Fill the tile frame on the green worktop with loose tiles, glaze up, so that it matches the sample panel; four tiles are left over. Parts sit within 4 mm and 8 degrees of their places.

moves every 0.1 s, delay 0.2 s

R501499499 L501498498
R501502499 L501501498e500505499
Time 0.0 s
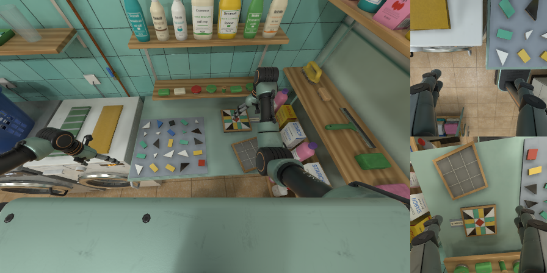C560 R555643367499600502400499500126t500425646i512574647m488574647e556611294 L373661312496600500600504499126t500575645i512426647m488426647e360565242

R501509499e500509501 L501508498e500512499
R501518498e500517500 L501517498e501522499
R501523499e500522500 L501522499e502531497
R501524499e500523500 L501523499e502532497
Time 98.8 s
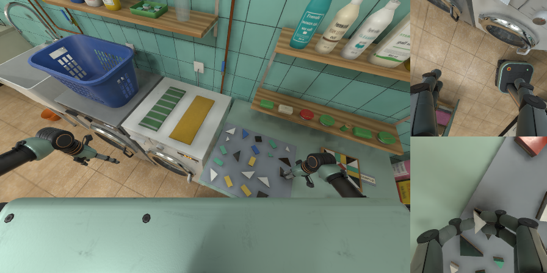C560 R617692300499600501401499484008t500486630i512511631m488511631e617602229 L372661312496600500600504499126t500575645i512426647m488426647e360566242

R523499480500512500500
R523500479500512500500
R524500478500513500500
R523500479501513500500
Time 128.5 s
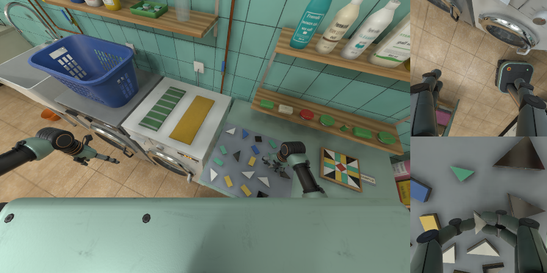C560 R595692317500600498582499443008t500487628i512512630m488512630e595620237 L372661312496600500600504499126t500575645i512426647m488426647e360566242

R543498463500505500500
R543499464500504500500
R543500464500504500500
R543501464500505500500t500501501i500497499m500497499
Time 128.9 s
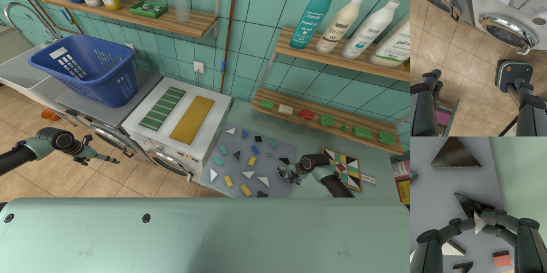C560 R613692302499600498578499437008t500487628i512511630m488512630e615604227 L372661312496600500600504499126t500575645i512426647m488426647e360566242

R543501464500505500500
R543500465500505500500
R544499465500505500500
R543499465500504500500
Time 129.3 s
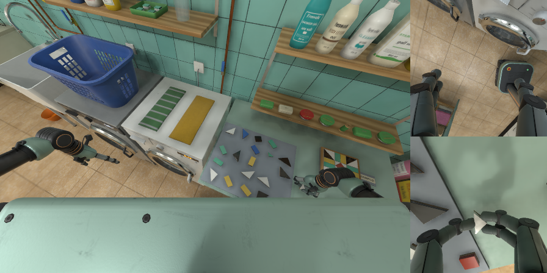C560 R630693288499600498574499432008t500486629i512511630m488511630e628584225 L372661312496600500600504499126t500575645i512426647m488426647e360566242

R542499465500504500500t500503499i500498499
R543499464500505500500
R544499465500505500500
R545499464499505500500
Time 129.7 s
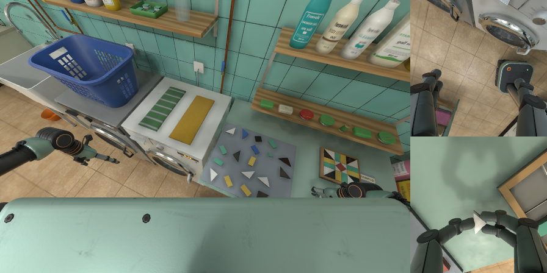C560 R648693274499600499569500428008t500486630i512511630m488511630e634569229 L372661312496600500600504499126t500575645i512426647m488426647e360566242

R545499463499505500500
R543500464500505500500
R541500465500504499500
R539500466500504499500
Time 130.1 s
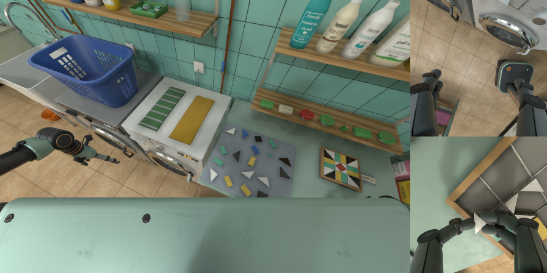C560 R667693259499600498564499423007t500486630i512511630m488511630e634568228 L372661312496600500600504499126t500575645i512426647m488426647e360566242

R534500470500504500500
R525501478500503500500
R515501485
R508500492
